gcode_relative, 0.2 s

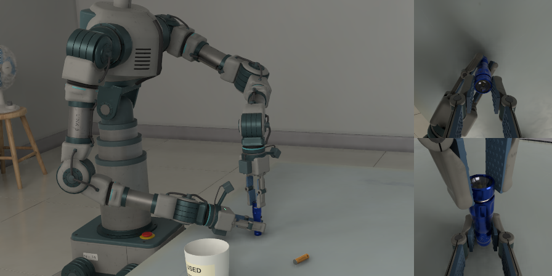R 478 -85 29, 78 53 -33, 56 -83 0, 20. L 475 -87 102, 0 0 -100, 90 -43 0, 23. Camera 1057 -1819 725, -37 90 -23, 93 37 -6

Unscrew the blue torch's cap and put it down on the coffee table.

T1 G91 G1 X0.0 Y0.0 Z0.0 A0.0 B0.0 C0.0 S0.4
T2 G91 G1 X-0.5 Y-0.3 Z0.1 A-0.1 B0.0 C23.8 S0.0
